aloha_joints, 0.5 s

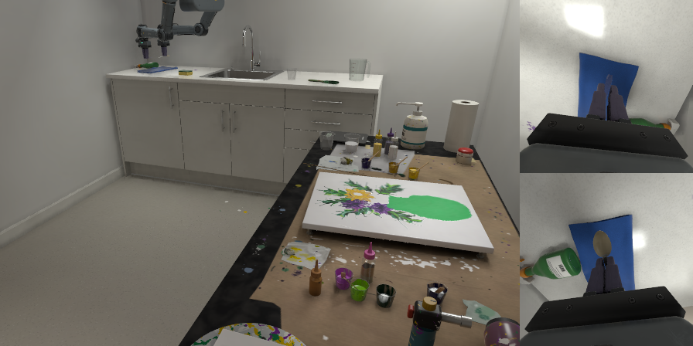R joints 25 -8 -10 69 -25 -96 -60, 551 -82 293, 0 0 -100, -99 -13 0, 7. L joints 19 -7 -1 79 -38 -100 -41, 524 132 294, 0 0 -100, 99 13 0, 10. Torso joints 762. Base. Camera -2111 2137 617, 55 -74 -39, -80 -60 0
[0.340, -0.129, -0.025, 1.370, -0.672, -1.749, -0.713, 0.11, 0.445, -0.141, -0.177, 1.207, -0.445, -1.679, -1.040, 0.07, 0.762, 0.000, 0.000, 0.000]

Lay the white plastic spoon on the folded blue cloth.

[0.340, -0.129, -0.025, 1.370, -0.672, -1.749, -0.712, 0.09, 0.521, -0.105, -0.298, 0.888, -0.379, -1.405, -1.018, 0.07, 0.762, 0.000, 0.000, 0.000]
